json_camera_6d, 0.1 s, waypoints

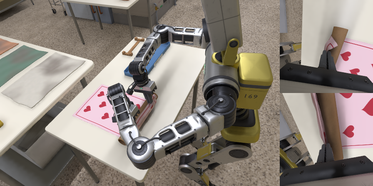R 52 40 1040, 32 74 60, -81 -12 58, 2. L -31 149 951, 31 74 60, -80 -13 58, 2. Base. Camera 1668, -13 -69 -71
{"right": {"position": [0.052, 0.040, 1.040], "rotation": [-0.501, 0.664, -0.555, -0.806, -0.123, 0.579], "gripper": 0.002}, "left": {"position": [-0.031, 0.149, 0.951], "rotation": [-0.504, 0.664, -0.553, -0.805, -0.128, 0.580], "gripper": 0.002}, "base": [0.000, 0.000, 0.000]}

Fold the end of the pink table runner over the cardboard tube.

{"right": {"position": [0.044, 0.038, 1.045], "rotation": [-0.503, 0.661, -0.557, -0.793, -0.096, 0.601], "gripper": 0.000}, "left": {"position": [-0.039, 0.147, 0.956], "rotation": [-0.505, 0.663, -0.553, -0.790, -0.096, 0.606], "gripper": 0.000}, "base": [0.000, 0.000, 0.000]}
